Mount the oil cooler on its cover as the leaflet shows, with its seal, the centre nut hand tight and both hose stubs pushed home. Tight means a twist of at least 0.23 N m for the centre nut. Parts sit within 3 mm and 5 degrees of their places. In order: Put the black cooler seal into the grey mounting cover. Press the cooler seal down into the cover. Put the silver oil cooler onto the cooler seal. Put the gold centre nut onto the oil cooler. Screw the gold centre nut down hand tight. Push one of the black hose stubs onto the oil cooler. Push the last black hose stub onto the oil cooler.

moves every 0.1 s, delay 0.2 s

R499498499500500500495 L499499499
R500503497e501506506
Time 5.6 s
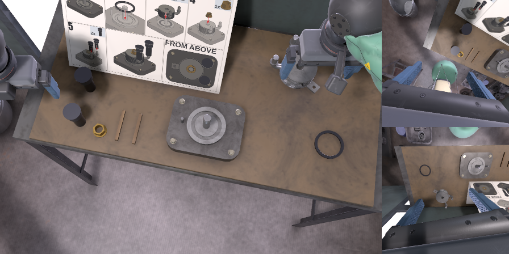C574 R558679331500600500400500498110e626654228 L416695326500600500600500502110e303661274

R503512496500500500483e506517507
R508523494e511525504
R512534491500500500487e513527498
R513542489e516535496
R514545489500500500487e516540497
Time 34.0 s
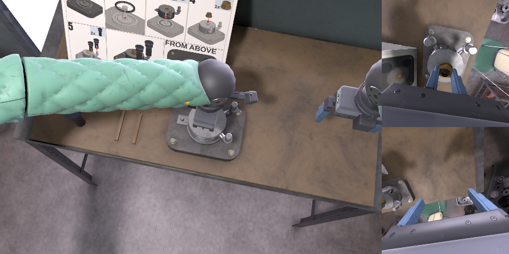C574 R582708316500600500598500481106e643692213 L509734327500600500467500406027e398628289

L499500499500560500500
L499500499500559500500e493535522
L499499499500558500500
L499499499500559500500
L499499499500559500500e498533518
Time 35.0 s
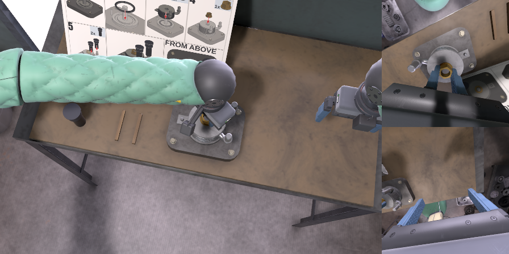C574 R582708316500600500598500481106e643692213 L510734327500600500441500581027e385658308

L499499499500555500500e504525510
L499499499500556500500
L499499499500555500500
L499499499500556500500
L499499499500556500500e505520506
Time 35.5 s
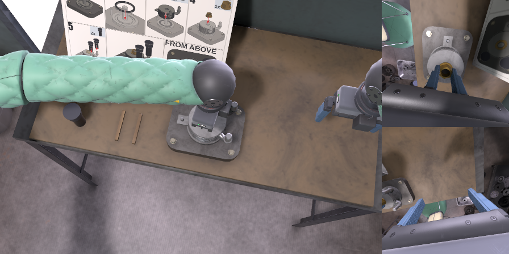C574 R582708316500600500598500481106e643692213 L510734326500600500541500591027e384670313

L499499499500556500500
L499499499500556500500
L498499499500555500500
L499499499500555500500e504515504
L499498499501556500500
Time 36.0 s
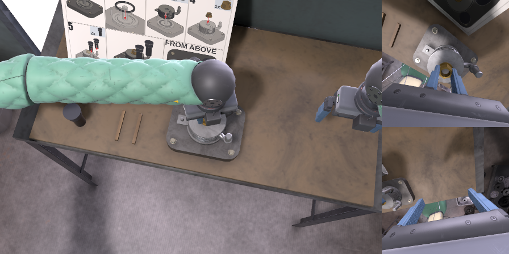C574 R582708316500600500598500481106e643692213 L510734326500600500599500510027e383680316

L499498499501555500500
L499498499500556500500
L499498499500547500500
L499498499500526500500
hold
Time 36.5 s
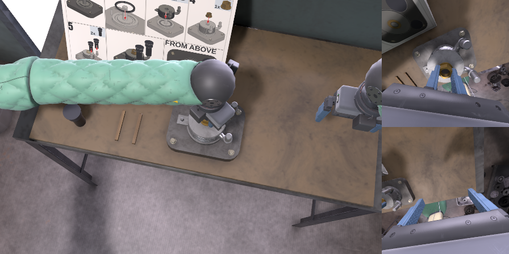C574 R582708316500600500598500481106e643692213 L509734326500600500561500421027e383687318

hold
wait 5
L500498499500500500511
hold
hold
hold
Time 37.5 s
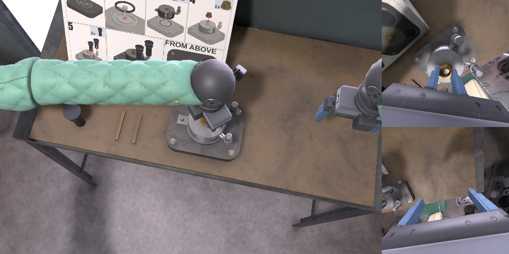C574 R582708316500600500598500481106e643692213 L509734326500600500549500413027e384689318

L499498498500492500500
L498498498500470500500
L498498499500452500500e503490498
L499499499501446500500
L499499499501445500500
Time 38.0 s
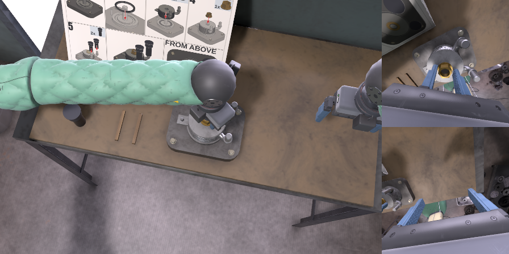C574 R582708316500600500598500481106e643692213 L509734326500600499572500431038e384688318

L499498499500445499500
L499498499500445499500e505490498
L499498499500444500500
L499498499500444500500e505485496
L499499499500445500500
